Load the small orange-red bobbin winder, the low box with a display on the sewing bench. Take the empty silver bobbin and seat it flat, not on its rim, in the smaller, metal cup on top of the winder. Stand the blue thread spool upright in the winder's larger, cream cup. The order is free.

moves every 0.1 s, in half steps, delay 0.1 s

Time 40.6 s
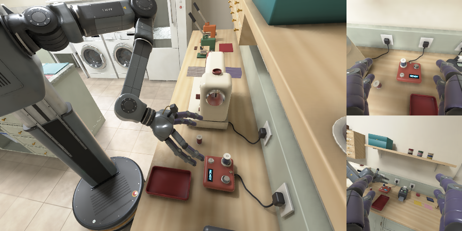C545 R386550276600507502504476403151t522413676i522587676m478587676r478413676e248611317 L510621337582557492490500400151t522588676i522413676m478412676r478588676e465541441

done
